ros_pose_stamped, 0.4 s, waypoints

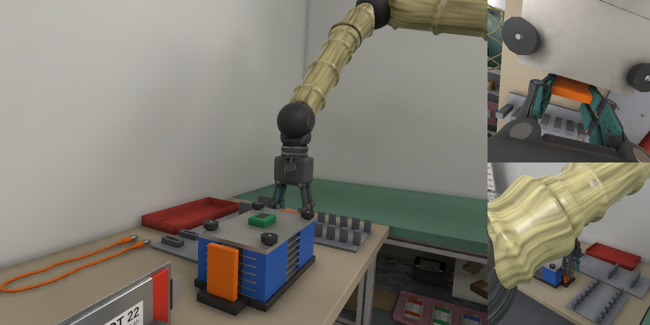R 688 -162 903, -1 -1 -100, 96 -27 -1, 55. Base. Camera 596 612 1130, 27 -96 -13, -96 -27 3
pose: {position: {x: 0.6881, y: -0.1620, z: 0.9026}, orientation: {x: 0.796, y: 0.606, z: -0.006, w: 0.000}}
gripper: {position: 0.0552}
base: {forward: 0.0000, left: 0.0000, turn_left: 0.000}

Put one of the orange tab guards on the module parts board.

pose: {position: {x: 0.6883, y: -0.1624, z: 0.9074}, orientation: {x: 0.796, y: 0.606, z: -0.006, w: 0.000}}
gripper: {position: 0.0459}
